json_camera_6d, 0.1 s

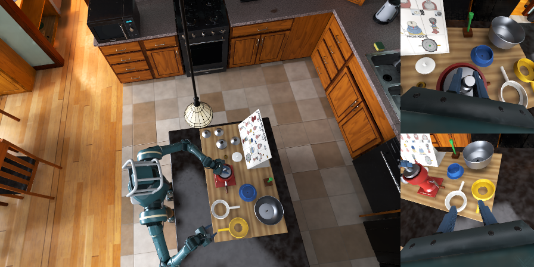R 81 640 1553, 64 -9 77, 55 75 -36, 49. L 205 284 1777, 74 40 54, -21 90 -38, 23. Base. Camera 2900, -7 -40 -91
{"right": {"position": [0.081, 0.640, 1.553], "rotation": [0.545, -0.649, -0.531, 0.547, 0.755, -0.362], "gripper": 0.049}, "left": {"position": [0.205, 0.284, 1.777], "rotation": [0.639, -0.167, -0.751, -0.208, 0.902, -0.378], "gripper": 0.023}, "base": [0.000, 0.000, 0.000]}

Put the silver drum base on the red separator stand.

{"right": {"position": [0.081, 0.640, 1.553], "rotation": [0.544, -0.650, -0.531, 0.547, 0.755, -0.363], "gripper": 0.049}, "left": {"position": [0.205, 0.288, 1.789], "rotation": [0.639, -0.167, -0.751, -0.209, 0.902, -0.377], "gripper": 0.000}, "base": [0.000, 0.000, 0.000]}
